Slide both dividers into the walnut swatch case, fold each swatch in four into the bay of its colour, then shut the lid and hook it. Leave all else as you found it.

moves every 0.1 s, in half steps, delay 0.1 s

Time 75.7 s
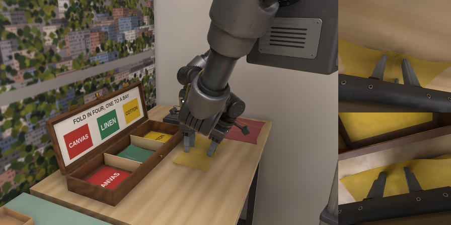C520 R520637510499600501544500590035e562526529 L540636500472595513456500410033e521567429

R500506500500500500490 L501508498500502500490
R501506502500502500490 L499506498500500500490
R501506502500502500490 L499506498499500498490
R501506502500500500490 L499508498499500498492
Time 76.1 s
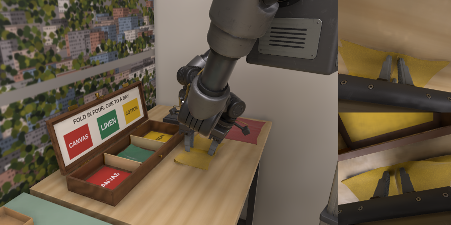C520 R520637510499600500545500589016e562526529 L540636500473595514456500410014e521567429

R501506502500500500492 L499508498498500501493
R501506502500500500493 L498508499498500501495
R501506502500500500495
hold
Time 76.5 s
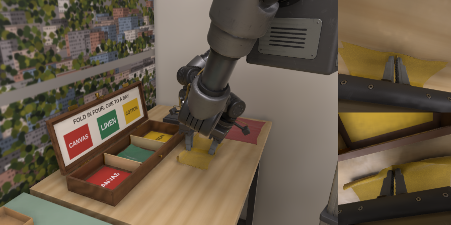C520 R520637510499600500545500590006e562526529 L540636500473595513456500410006e521567429

hold
L499506498500500500538
hold
L498504501
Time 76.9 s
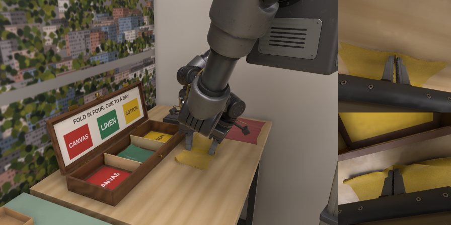C520 R519637510499600500544500590002e562526529 L540636500472595514456500410021e521567429

L498502501499500498531
L498490501
L496480501
L496488501
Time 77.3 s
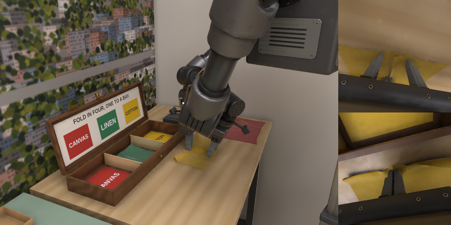C520 R519637510499600500544500590002e562526529 L540634500473595513456500410052e521567428

L500508500
L500522500
L501522502
L498514501
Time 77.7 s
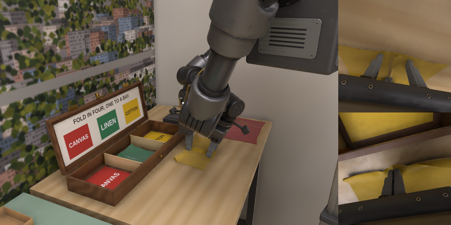C520 R519637510499600500545500590002e562526529 L540636500473595513456500410052e521567429

L499510498500500500490
L499510498500500500490
L499510498500500500490
hold
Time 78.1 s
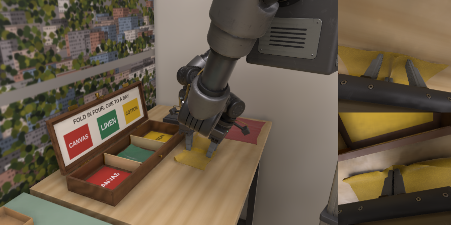C520 R519637510499600500544500590002e562526529 L540636500473595514456500410043e521567429

L499510498500500500490
L499510498499500498490
L500510500499500498490
L499510498498500499490
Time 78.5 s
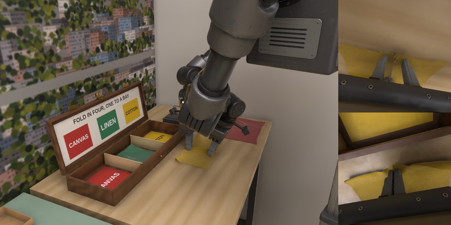C520 R519637510499600500545500590002e562526529 L540636500473595514456500410024e521567429

L498510499500500500490
L498510499500500500490
L498510499500500500493
L498510499498500499493
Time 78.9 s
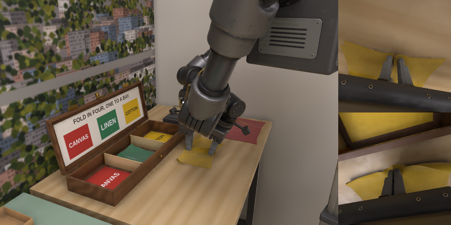C520 R519637510499600500545500590002e562526529 L540636500473595514456500410006e521567429

hold
hold
L498510499500500500500
hold
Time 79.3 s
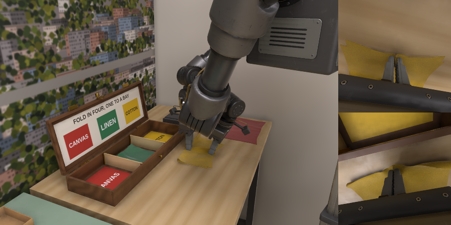C520 R519637510499600500545500590002e562526529 L540636500473595513456500410006e521567429

hold
R501486502504500501500 L498490499504502499500e491500496
R501464502508500500500 L498468499508502500500
R501440502512500499500 L496442501513502500495
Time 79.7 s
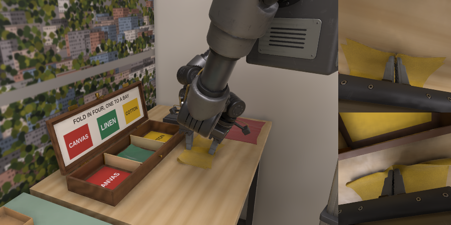C520 R520634510498600503544498590002e561524530 L540634500473595516455503411004e519567428

R502428499514500498500 L498428499515502500500
R503422497516500497500 L499424498515502500500
R501422498516500497500 L500424500515502500500
R499424498516500497500 L498426501515502500500
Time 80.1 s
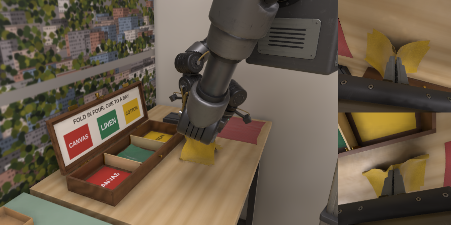C520 R520619510499599513544488589002e558514532 L540619500474593526453512412003e520571421

R500428500516502497500 L496426501515500500500
R502438499514500498500 L496436501513500500500
R502450499510500497500 L500448500510502499500
R502472499506500498500 L500472500
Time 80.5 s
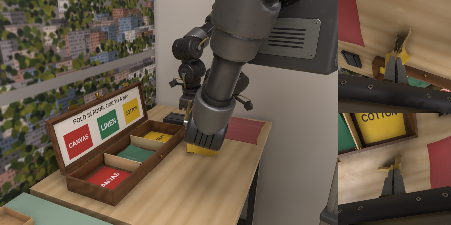C520 R520606510500597522544480587002e555506531 L539606500475590535453520414003e524573417

L500490500
hold
R499502502
L500500500
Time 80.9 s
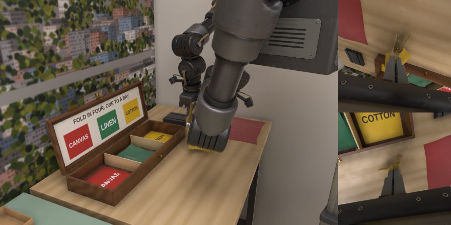C520 R520604510501597523545479587002e554505531 L539604500475590535452520414003e525573416

hold
hold
L502500499
R500500500 L502500499
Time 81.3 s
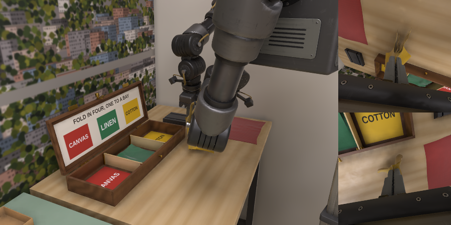C520 R520604510501597523545479587002e554505531 L539604500475590535452520414003e525573416

hold
hold
hold
hold
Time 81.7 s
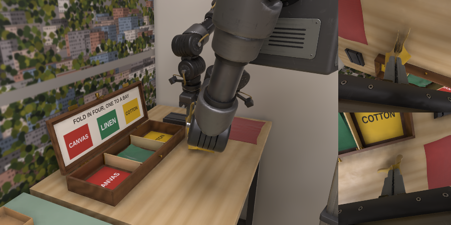C520 R520604510501597523545479587002e554505531 L539604500475590535452520414003e525573416

hold
hold
R503500510496520509500 L493500498496518509500
R505500517493542519500 L484500494492540517500e500502494
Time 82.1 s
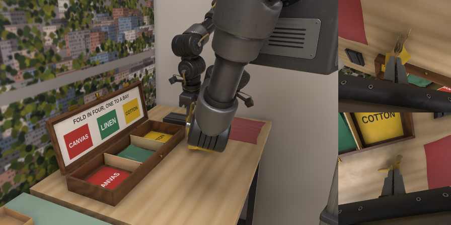C520 R520604510500597523549480585002e555505532 L539604500475590536449519416003e524573416

R508500527488562524500 L475500493490556522500e501504489
R510500528485570527500 L472498491486564525500
R512498528485572527500e558510556 L469498493485568527500
R513498523485574527500 L465500496485570527500
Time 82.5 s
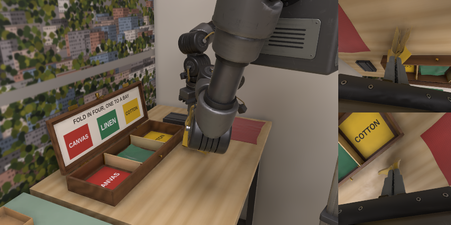C520 R522604516491598516584499554002e566508543 L533604498476589539416501446003e525574414

R514500519487574527500 L462500499486570525500
R515500516487576527500 L459500502486572525500e480500489
R515500514492576529500 L460498507491572528500e446494485
R516500512496574530500 L460498512497570532500e402480491
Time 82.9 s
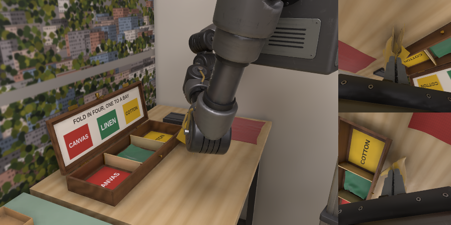C520 R525604520480597515598520503002e577512551 L526604499480588542402481493003e520574412

R504502513495570533500 L451500518499566532500
R488506516493562531500 L441506526494558529500
R467514524486540523500 L432512530487538520500
R450516529481518514500 L430516533481518512500
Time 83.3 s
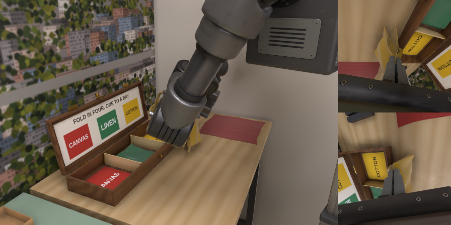C520 R523605523468593521585537463002e583519553 L514605503480586546413463532003e498565416

R439518534478502509500 L435518534479504506500e497468559
R435516534477496507500 L437518533478498504500e491464563
R433520534481494508500 L437522533481496508500
R432526532486496510500 L436526531486496510500
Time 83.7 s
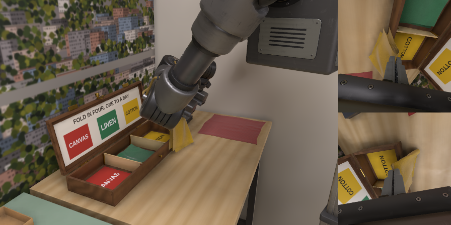C520 R510609530464593507583535457002e585520553 L501609510477591533415464538003e495558427

R436536529496498516500e489520482 L438534529498496513500
R441542526506498519500 L441542526504498515500
R445544525510500520500 L445546525509500518500
R445546526509500518500 L447548526511500518500
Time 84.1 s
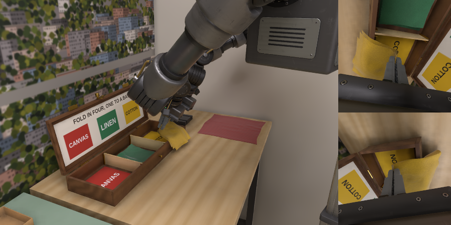C520 R498617536454589508579544457002e583526548 L489617516467589532418456536003e487551430

R447546526508500514500 L449546525510500514500
R450546523 L450546523507500508500
R452546522504500505500 L454544522
R454544520 L458544521502500501500
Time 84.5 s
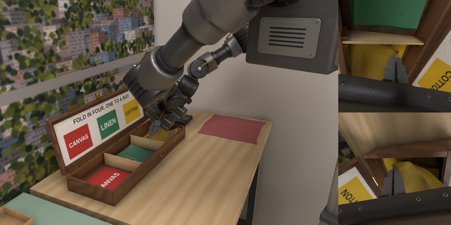C520 R488627541449585511575551458002e576532539 L478627521461585536421449534003e487547434

R463538515 L463536517
R470528513500498500514 L472528512502500499513
R481516508 L486516508
R490504503 L495508504500500500500
